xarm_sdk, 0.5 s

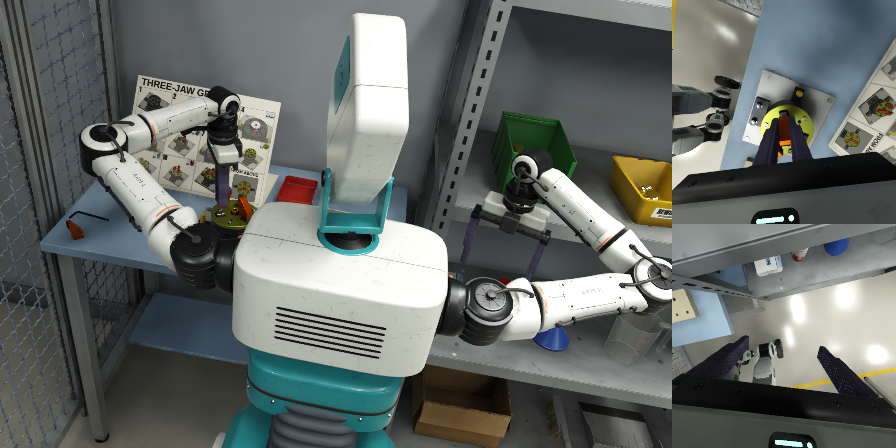R 349 -320 182, 0 0 -100, -34 -94 0, 128. L 483 339 132, 0 0 -100, 87 50 0, 17. Base. Camera -704 -26 969, 81 5 -58, 15 -98 12
right.set_servo_cartesian([349.1, -320.1, 181.8, 179.8, 0.2, -19.7])
right.set_gripper_position(850)
left.set_servo_cartesian([483.0, 339.5, 132.3, -179.8, -0.1, 120.0])
left.set_gripper_position(114)
base.move(0.0, 0.0, 0.0)

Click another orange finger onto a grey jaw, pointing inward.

right.set_servo_cartesian([349.2, -319.9, 181.9, 179.9, 0.2, -19.7])
left.set_servo_cartesian([481.9, 341.7, 128.7, -180.2, 0.2, 121.3])
left.set_gripper_position(2)
